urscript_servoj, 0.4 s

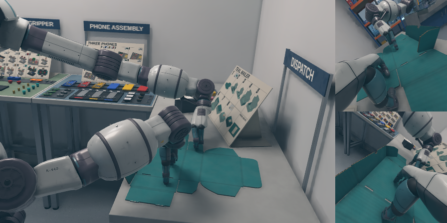R joints 60 23 -39 82 69 -80 -49, 742 -61 871, 0 -3 -100, 14 99 -3, 67, tips 22 3 154, 18 125 153, 9 55 84. L joints 83 19 -59 31 105 -82 -95, 864 171 852, -1 -13 -99, 10 99 -13, 26, tips 24 -26 133, 25 -90 135, 9 -54 93. Torso joints 514. Base. Camera 705 -994 1447, 2 93 -36, 100 -1 4
servoj([1.0558, 0.4097, -0.6786, 1.4292, 1.1980, -1.4032, -0.8521]) # right
rq_move(111) # right
set_thumb([0.022, 0.003, 0.154]) # right
set_index([0.018, 0.125, 0.153]) # right
set_middle([0.009, 0.055, 0.084]) # right
servoj([1.4483, 0.3368, -1.0346, 0.5419, 1.8294, -1.4303, -1.6634]) # left
rq_move(199) # left
set_thumb([0.024, -0.026, 0.133]) # left
set_index([0.025, -0.090, 0.135]) # left
set_middle([0.009, -0.054, 0.093]) # left
set_torso([0.514])
set_base([0.000, 0.000, 0.0000])

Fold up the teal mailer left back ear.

servoj([1.0672, 0.4033, -0.7092, 1.4054, 1.1648, -1.4204, -0.8462]) # right
rq_move(146) # right
set_thumb([0.022, 0.006, 0.154]) # right
set_index([0.021, 0.109, 0.156]) # right
set_middle([0.009, 0.055, 0.080]) # right
servoj([1.4535, 0.3548, -1.0345, 0.6046, 1.8330, -1.4314, -1.6123]) # left
rq_move(198) # left
set_index([0.024, -0.090, 0.135]) # left
set_torso([0.513])
set_base([0.000, 0.000, -0.0004])
